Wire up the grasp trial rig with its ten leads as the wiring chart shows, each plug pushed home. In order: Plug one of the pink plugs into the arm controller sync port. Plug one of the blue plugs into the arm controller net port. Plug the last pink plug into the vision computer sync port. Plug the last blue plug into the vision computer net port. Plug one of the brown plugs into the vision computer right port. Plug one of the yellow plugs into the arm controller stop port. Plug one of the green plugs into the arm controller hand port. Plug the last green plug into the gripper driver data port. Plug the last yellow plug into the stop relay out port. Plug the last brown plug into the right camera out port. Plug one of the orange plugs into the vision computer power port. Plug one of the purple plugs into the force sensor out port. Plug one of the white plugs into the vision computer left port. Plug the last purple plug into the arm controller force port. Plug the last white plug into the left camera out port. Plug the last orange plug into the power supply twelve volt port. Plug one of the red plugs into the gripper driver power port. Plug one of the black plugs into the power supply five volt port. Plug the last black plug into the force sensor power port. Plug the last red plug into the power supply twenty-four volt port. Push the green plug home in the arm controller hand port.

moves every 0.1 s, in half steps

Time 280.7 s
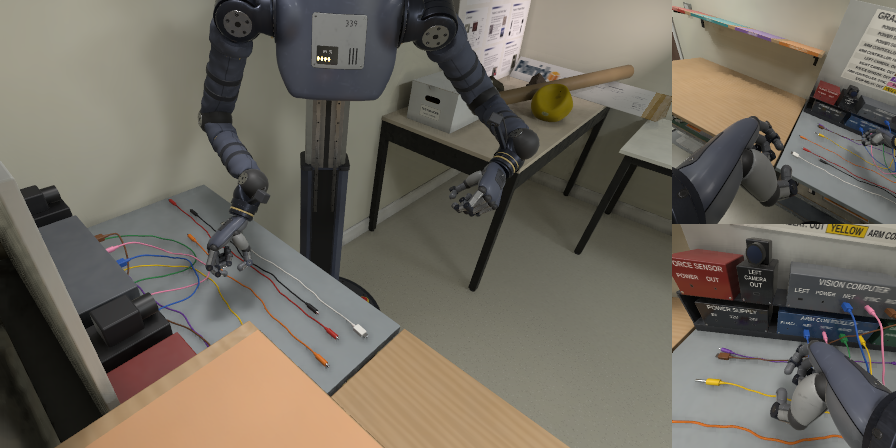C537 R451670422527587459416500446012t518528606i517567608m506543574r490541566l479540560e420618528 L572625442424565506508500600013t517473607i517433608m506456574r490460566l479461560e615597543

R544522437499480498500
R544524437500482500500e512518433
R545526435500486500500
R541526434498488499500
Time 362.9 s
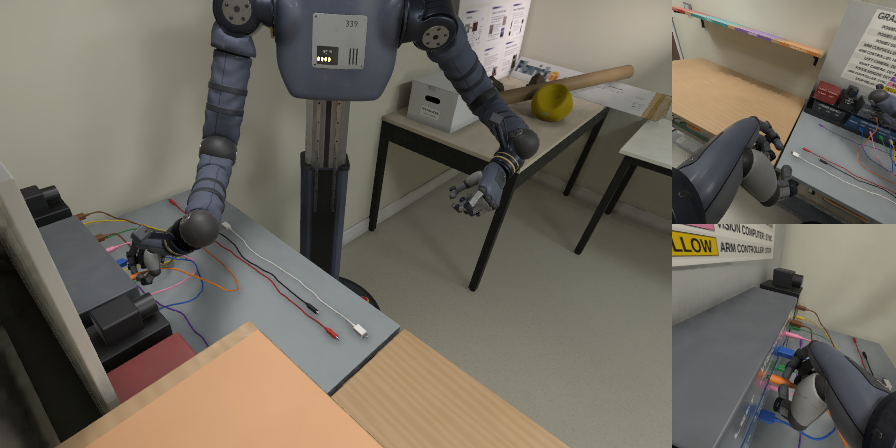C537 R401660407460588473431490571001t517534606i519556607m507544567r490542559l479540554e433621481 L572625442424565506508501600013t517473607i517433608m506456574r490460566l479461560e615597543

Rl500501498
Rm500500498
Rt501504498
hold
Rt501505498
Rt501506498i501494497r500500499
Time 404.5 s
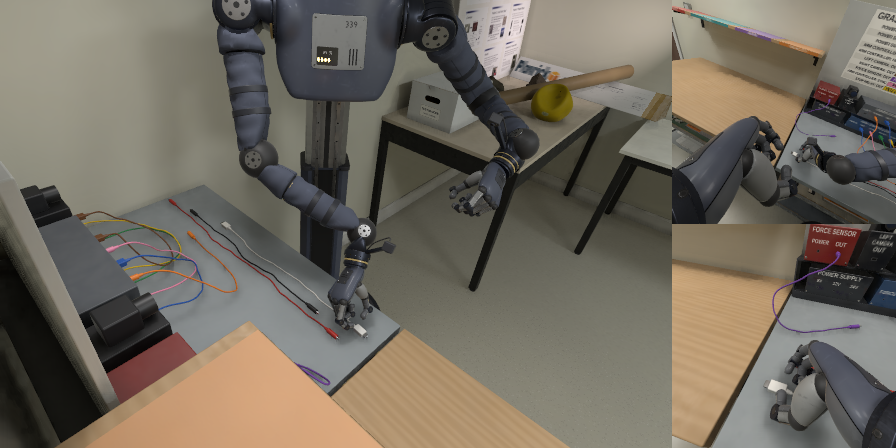C537 R524692409534587463426500432014t517526607i517568608m506544574r490540566l478539560e460618472 L572625442424565506508500600013t517473607i517433608m506456574r490460566l479461560e615598542

R502506499
R503510497
R503510497e511494491
R502510499
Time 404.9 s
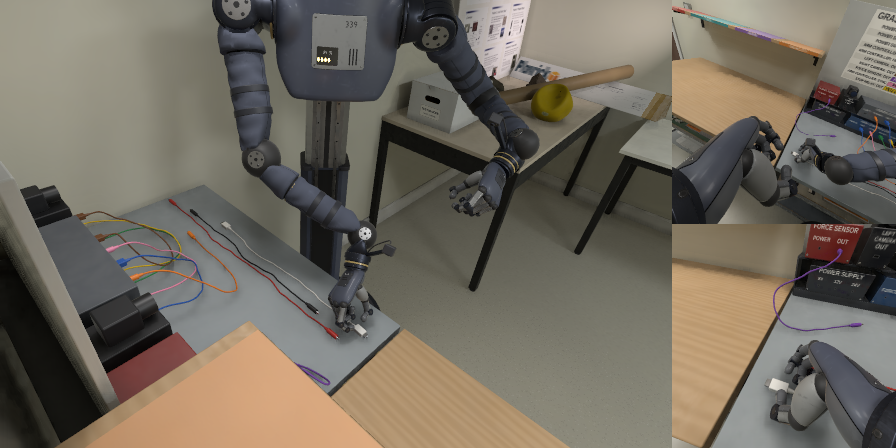C537 R525694408534587463426500432014t517526607i517568608m506544574r490540566l478539560e461617471 L572625442424565506508500600013t517473607i517433608m506456574r490460566l479461560e615598542

R502510499
R500512500e506494493
R500510500498500499500
R500510500
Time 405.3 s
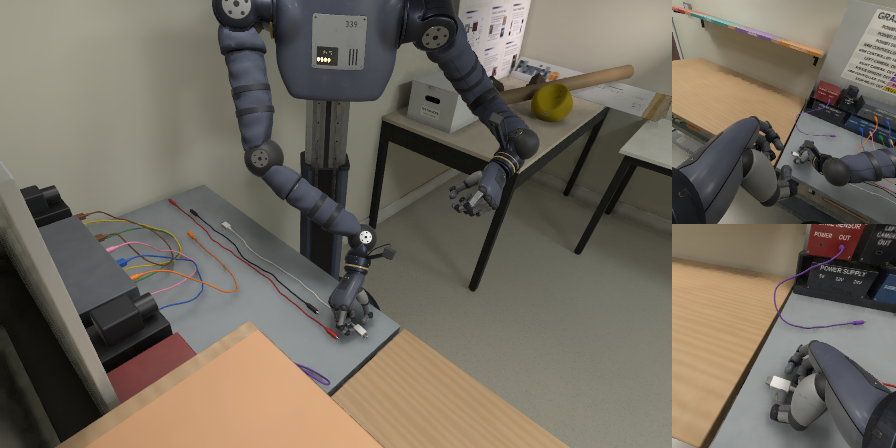C537 R525697408534586463426500432014t517526607i517568608m506544574r490540566l478539560e463616470 L572625442424565506508500600013t517473607i517433608m506456574r490460566l479461560e615598542

R499510502
R499506502
R498506501
R498506499
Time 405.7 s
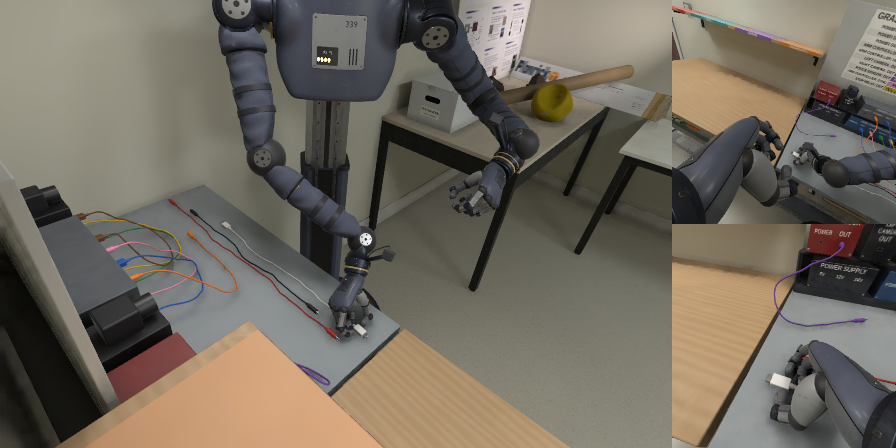C537 R525698408534586462426500432014t517526607i517568608m506544574r490540566l478539560e465616471 L572625442424565506508500600013t517473607i517433608m506456574r490460566l479461560e615598542

R500504500
R500502500
R500504500
R500504500
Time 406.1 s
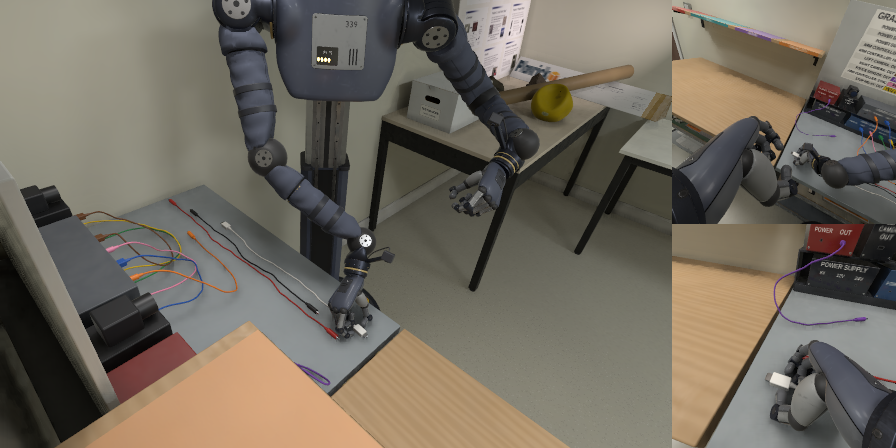C537 R525699408534586462426500432014t517526606i517568608m506544574r490540566l478539560e465616471 L572625442424565506508500600013t517473607i517433608m506456574r490460566l479461560e615598542

R500500500
Rt500499500
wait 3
Ri500500499
hold
hold
Rt500502500i500498500
R500502500t500505500i500496501
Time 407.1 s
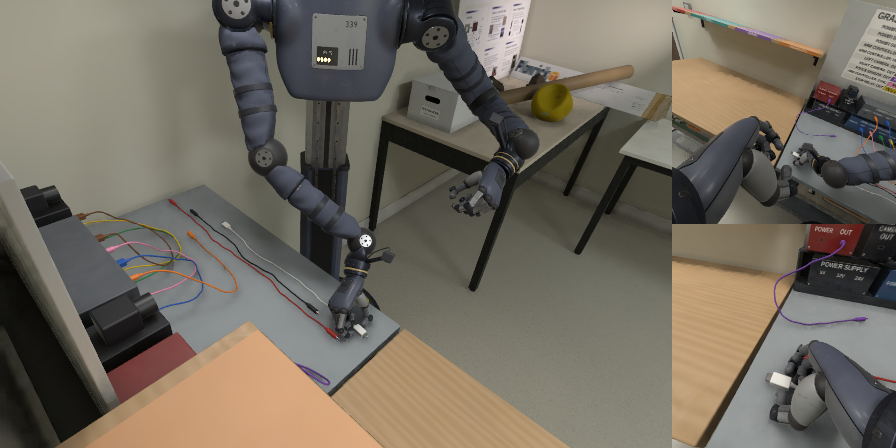C537 R525699408534586463426500432014t517526606i517567607m506544574r490540566l478539560e465616471 L572625442424565506508500600013t517473607i517433608m506456574r490460566l479461560e615598542

hold
Ri501495500
Rt500502500i501495500
Ri501495500
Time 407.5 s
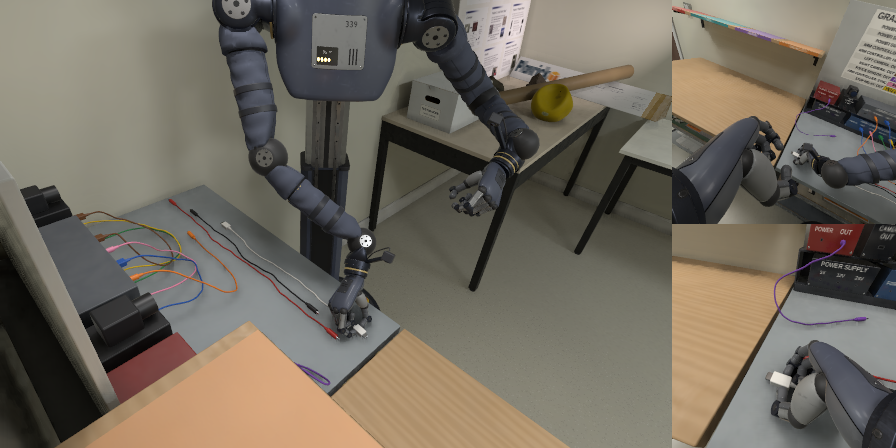C537 R525699408534586462426500432007t518531606i518562608m506544574r490540566l478539560e466616471 L572625442424565506508500600013t517473607i517433608m506456574r490460566l479461560e615598542

Ri500499500
Rt500501499i500497498l501500499
Rt500505498i501494497m500500497r500500497l501500497
Rt500507497i501492496
Rt500504499i501494498m500500497r500500497l501500497
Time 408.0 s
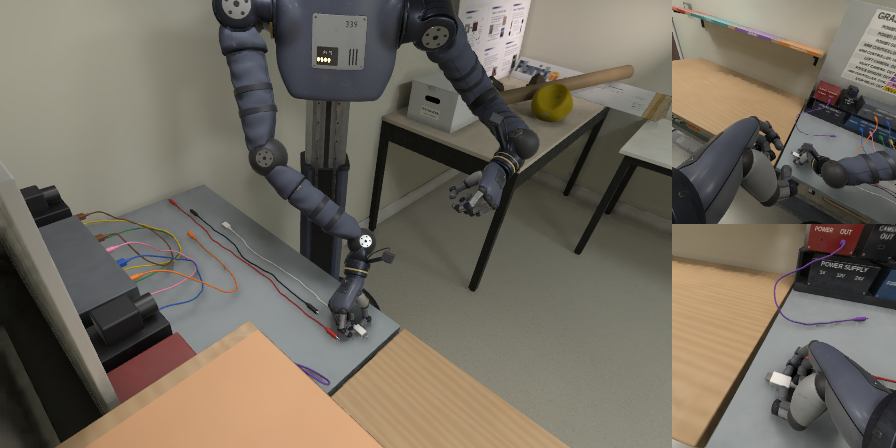C537 R525700408534586463426500432006t518531606i518561608m506544572r490540564l479539558e466616471 L572625442424565506508500600013t517473607i517433608m506456574r490460566l479461560e615598542

R500500500t500503499i501495499m500500497r500500497l501500497
R498494499t500502499i501496499m500500497
R498486499m500500497r500500497l500500498
R496478501m500500497r500501498l500501498
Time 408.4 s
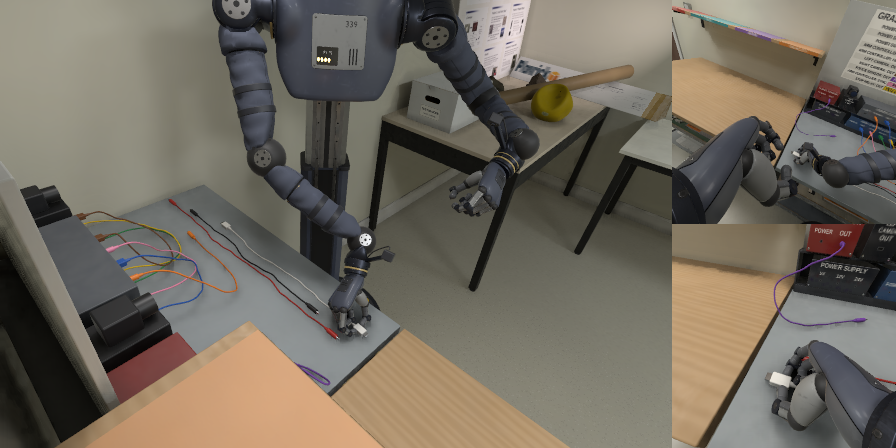C537 R525698408534586463426500432005t518532606i518561608m506544568r490540561l479539555e464617471 L572625442424565506508500600013t517473607i517433608m506456574r490460566l479461560e615598542

R491470502501502498500m500500497
R482462503501504498500l500501499
R474458505500506500500r500502499
R470460504500506500500
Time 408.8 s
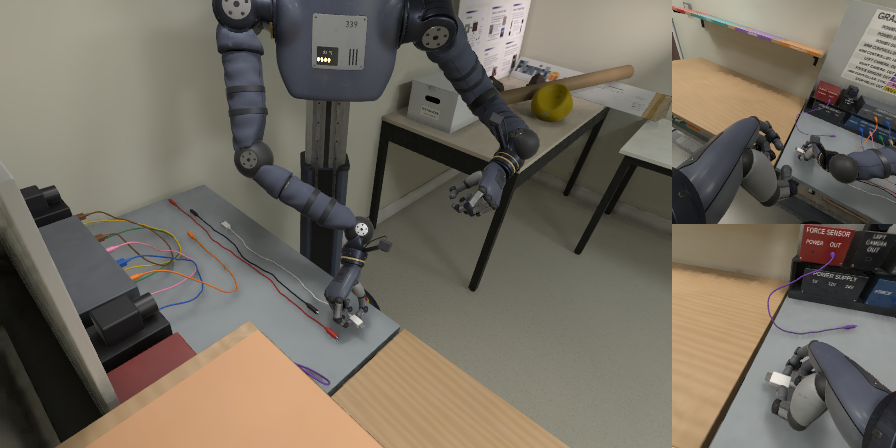C537 R521690409533586462425500434005t518532606i518561608m506544566r490541559l479540553e456618470 L572625442424565506508500600013t517473607i517433608m506456574r490460566l479461560e615598542

R468462504500508500500t500503498i501495497
R466460501500508500500i501494497m500501499r499501499l500501499e460498493
R466460501500508500500t500504498m500501498r499501498
R464460503500508500500i501493496l500501499
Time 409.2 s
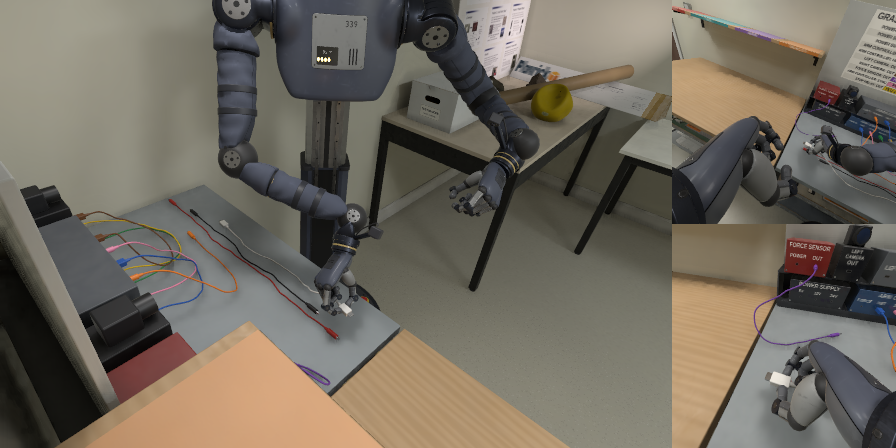C537 R514681409531586460421501439006t518532606i519561608m506545565r490543558l479541552e447618470 L572625442424565506508500600013t517473607i517433608m506456574r490460566l479461560e615598542

R462460504500510500500t500505497i501492496l500501499
R460462502500510500500m500500499r500500499
R460466502500512500500l500500499
R461470500500514500500t500504498i501493497e476496498
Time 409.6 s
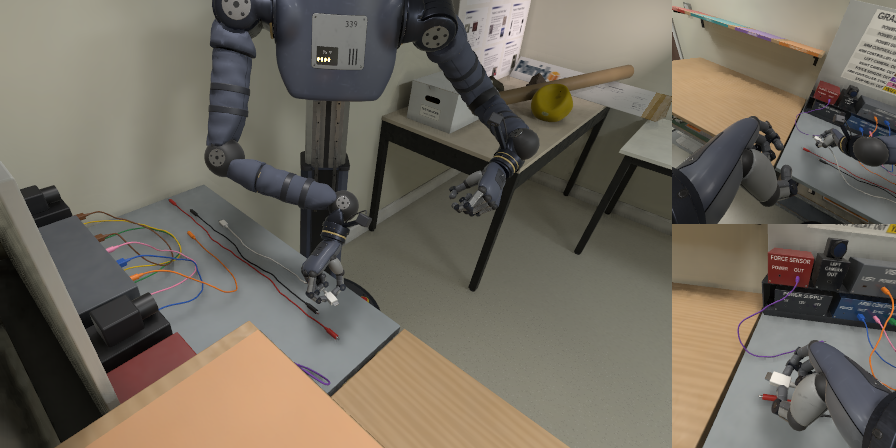C537 R505673410528586458416501445006t518532606i518561608m506545563r490543556l478542551e439618471 L572625442424565506508500600013t517473607i517433608m506456574r490460566l479461560e615598542

R459472497500516500500t500505497i501492496
R455476498499520502500t500503498i501494497
R452480499501522502500t500501499i501496498
R451482499500522500500m500500501r500500501l501499501
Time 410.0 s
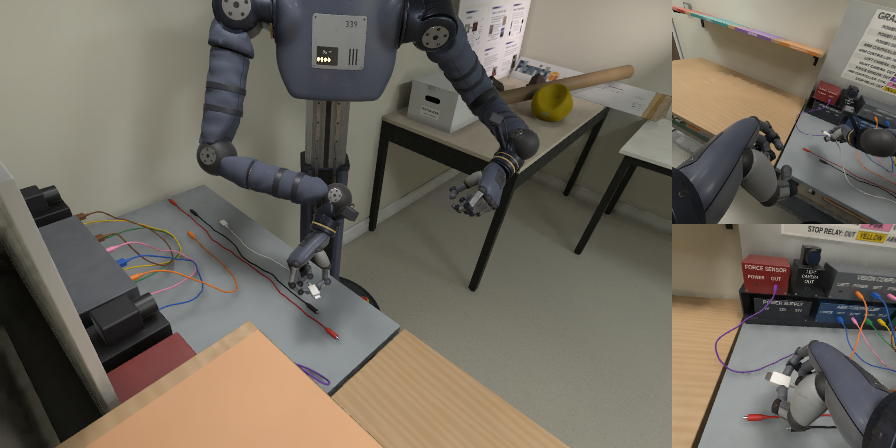C537 R495668409521587455409500458006t518532606i518561608m506545563r490543556l478542551e434617471 L572625442424565506508500600013t517473607i517433608m506456574r490460566l479461560e615598542

R451484499500522500500i500496498m500500502l501499502
R451484499500522500500r500499502
R451486497500522500500e491506518
R451486497500522500500e496512528
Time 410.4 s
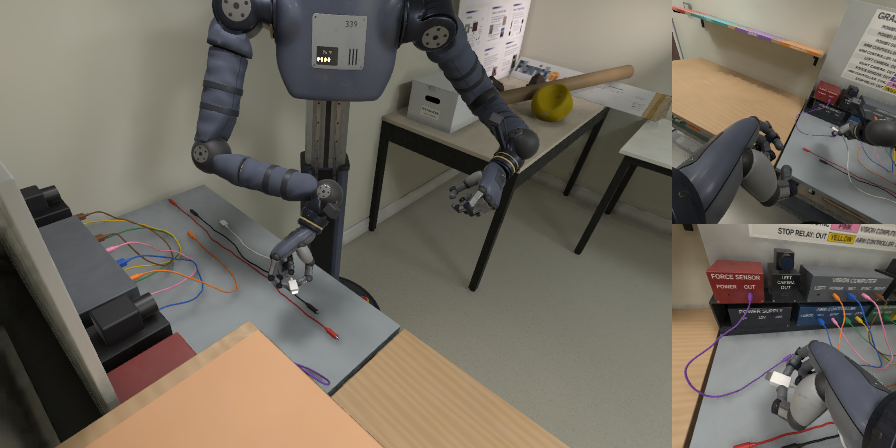C537 R484664409514587452404501473006t518532606i518561608m506545565r490542558l479541553e431618474 L572625442424565506508500600013t517473607i517433608m506456574r490460566l479461560e615598542

R452484499500522500500e500512531
R451482499499522502500e502510530
R449482498499524502500e505510528
R449484496500524500500e507510527
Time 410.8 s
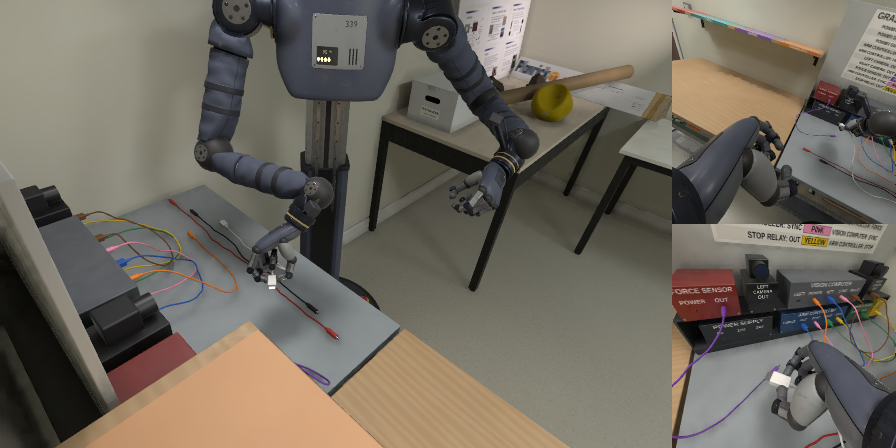C537 R472660408505587450400501490006t518532606i518561608m506545565r490542558l479541553e431620481 L572625442424565506508500600013t517473607i517433608m506456574r490460566l479461560e615598542

R449486496500524500500e510510525
R449488496500524500500e512510524
R449492498499526502500e515508523
R449496498499526502500
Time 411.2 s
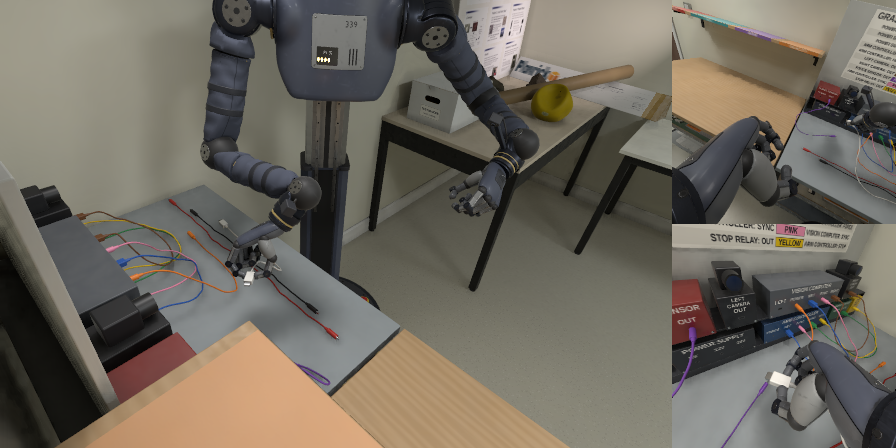C537 R461658408496587451400501509006t518532606i518561608m506545565r490542558l479541553e433622486 L572625442424565506508500600013t517473607i517433608m506456574r490460566l479461560e615598542

R449498496500526500500
R451498497500526500500
R451500497499526502500
R452500495499526502500
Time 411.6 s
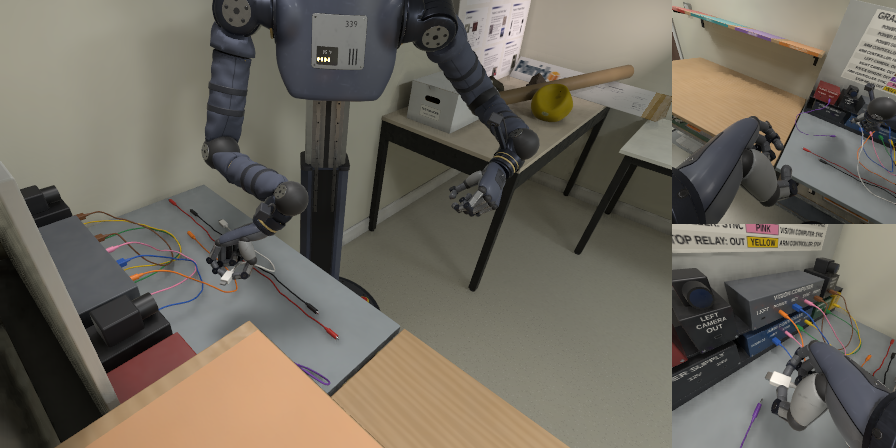C537 R449658407486587452404500528006t518532606i518561608m506545565r490542558l479541553e433622486 L572625442424565506508500600013t517473607i517433608m506456574r490460566l479461560e615598542

R454500496500526500500
R453502497500526500500
R453504497500526500500
R452504495500526500500
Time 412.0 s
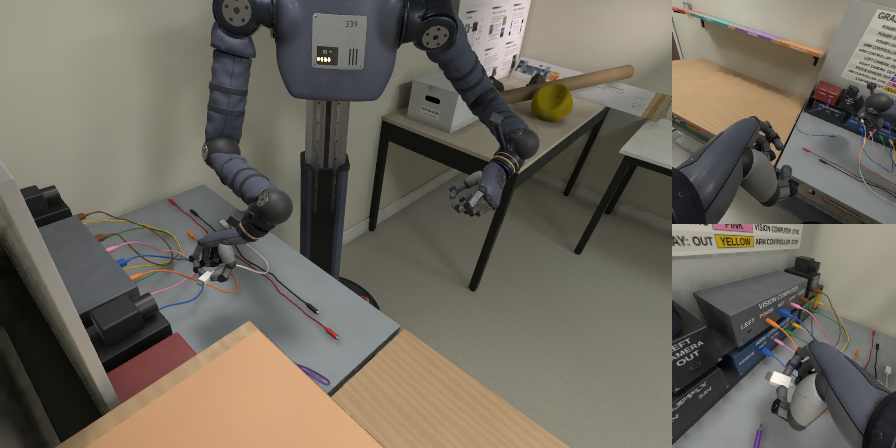C537 R438658406477587456411500547006t518532606i518561608m506545565r490542558l479541553e434622485 L572625442424565506508500600013t517473607i517433608m506456574r490460566l479461560e615598542

R448502494500526500500
R446504492502524501500e509500488
R449504488502520501500
R452504485502518501500
